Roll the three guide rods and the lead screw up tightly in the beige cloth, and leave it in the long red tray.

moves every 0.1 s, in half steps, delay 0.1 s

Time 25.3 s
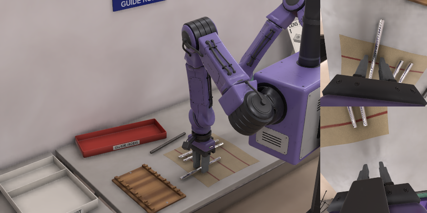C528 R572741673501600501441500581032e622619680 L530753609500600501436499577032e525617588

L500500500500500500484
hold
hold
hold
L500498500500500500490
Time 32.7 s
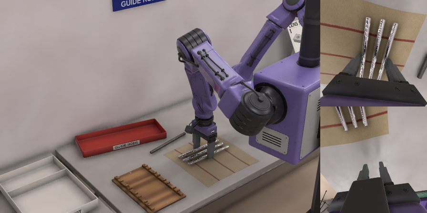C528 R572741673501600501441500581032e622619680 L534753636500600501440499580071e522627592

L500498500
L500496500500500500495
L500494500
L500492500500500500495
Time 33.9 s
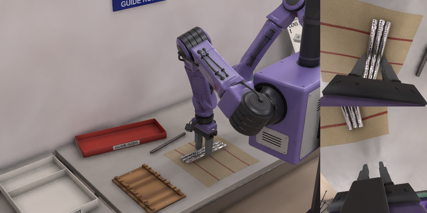C528 R572741673501600501441500581032e622619680 L534751636500600501440499580046e521626591

hold
L500500500500500500496
hold
hold
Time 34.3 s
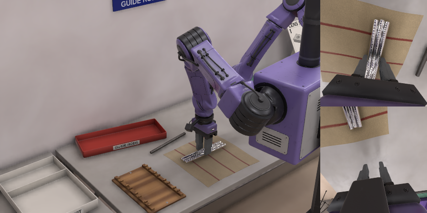C528 R572741673501600501441500581032e622619680 L534751636500600501440499580037e521626591

hold
hold
hold
L501500498500500500503
hold
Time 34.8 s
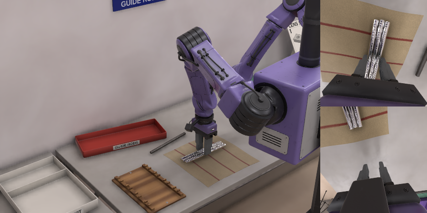C528 R572741673501600501441500581032e622619680 L534751636500600501440499580037e521626591

L500500500500500500494
L500500500
hold
hold
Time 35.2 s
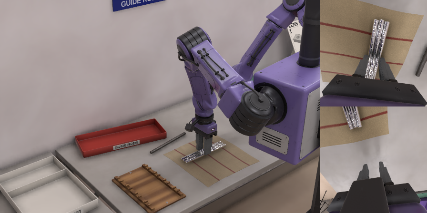C528 R572741673501600501441500581032e622619680 L534751636500600501440499580034e521626591

hold
hold
L500502500500500500506
hold
hold
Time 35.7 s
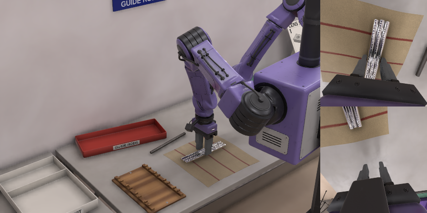C528 R572741673501600501441500581032e622619680 L534751636500600501440499580040e522626591

hold
L500498500500500500504
L500496500
L498490499
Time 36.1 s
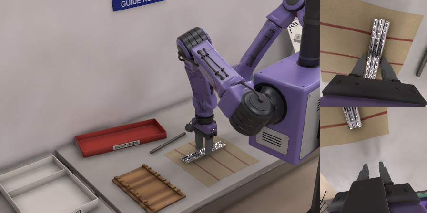C528 R572741673501600501441500581032e622619680 L534751636500600501440499580044e522626591

L497484500
L492478504500498500500
L485476508500496500500
L476474513500494500500
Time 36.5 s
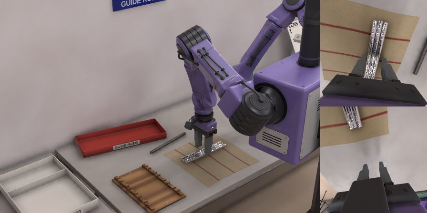C528 R572741673501600501441500581032e622619680 L533747637500600501439499579044e521624590

L466474521500494500500
L457476526500494500503
L450480528500494500500
L444486529500494500496
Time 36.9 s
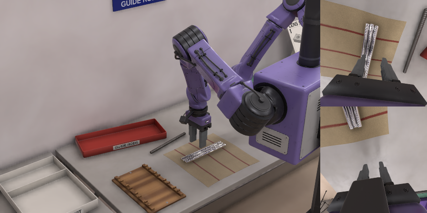C528 R572741673501600501441500581032e622619680 L528744640500600501437499578047e518624588

L442490532500492500500
L442494532500492500495
L439498532500492500500
L439500532500494500500
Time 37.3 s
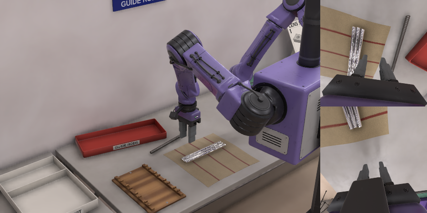C528 R572741673500600501441499581032e622619680 L518742646500600501434499575037e514627587

L439504529502494501500
L443506528502494501495
L447510526500494503500
L454512527500494500500
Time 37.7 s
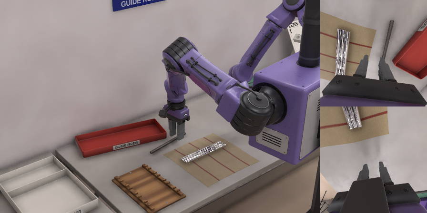C528 R572741673501600501441499581032e622619680 L507743651500600501431499572032e511633587

L462516523500494500500
L470518520
L480520512502496501500
L489516507
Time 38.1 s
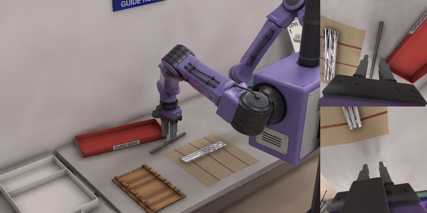C528 R572741673501600501441500581032e622619680 L501746655500600501429499570032e510639588

L496510502
hold
hold
hold
L500504500500500500497
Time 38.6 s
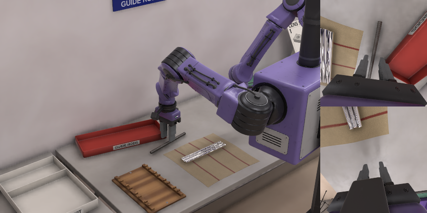C528 R572741673501600501441500581032e622619680 L500747655500600501428499569032e510641589

L500508500500500500491
L500514500
L500516500
L501518498
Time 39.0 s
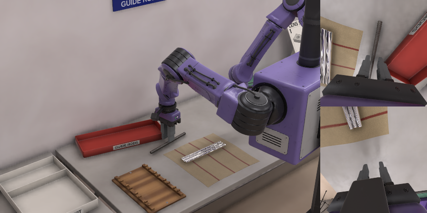C528 R572741673501600501441500581032e622619680 L500748655500600501428499569023e510642589

L501518498
L501518498
L500514500
L500510500
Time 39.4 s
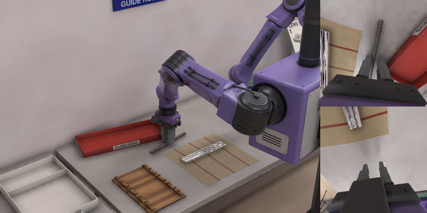C528 R572741673501600501441500581032e622619680 L500752655500600501428499569023e511644590

hold
hold
hold
L500500500500500500491
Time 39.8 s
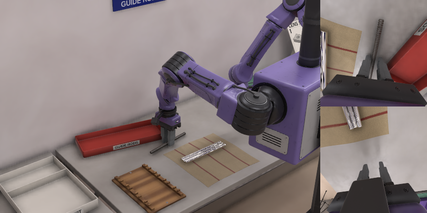C528 R572741673501600501441500581032e622619680 L500753655500600501428499569023e511645590

hold
hold
hold
L500500500500500500492
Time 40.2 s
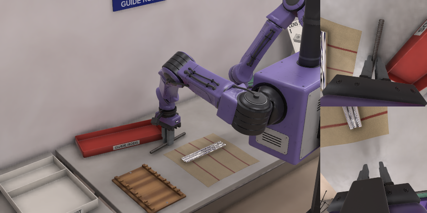C528 R572741673501600501441500581032e622619680 L500753655500600501428499569014e511645590

hold
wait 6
L501494498
L501488498e494494495
L500482500
